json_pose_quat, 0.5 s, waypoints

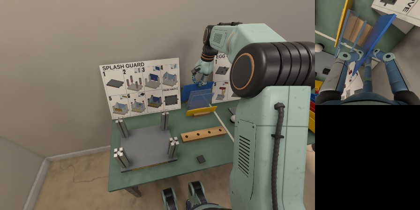R 544 -150 151, 0 0 -100, 100 -1 0, 1, tips 0 -10 146, 6 5 145, -5 5 146. Base. Head -12 48. Camera 61 194 574, 65 -14 -74, -21 -98 0
{"arm": {"position": [0.544, -0.150, 0.151], "rotation": [0.002, 0.710, 0.704, 0.001], "gripper": 0.001, "thumb": [0.000, -0.010, 0.146], "index": [0.006, 0.005, 0.145], "middle": [-0.005, 0.005, 0.146]}, "base": [0.000, 0.000, 0.000], "head": [-0.208, 0.838]}

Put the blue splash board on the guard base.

{"arm": {"position": [0.531, -0.138, 0.285], "rotation": [-0.001, 0.713, 0.701, -0.001], "gripper": 0.008, "thumb": [0.000, 0.007, 0.137], "index": [-0.011, -0.007, 0.132], "middle": [0.014, -0.008, 0.131]}, "head": [-0.205, 0.838]}
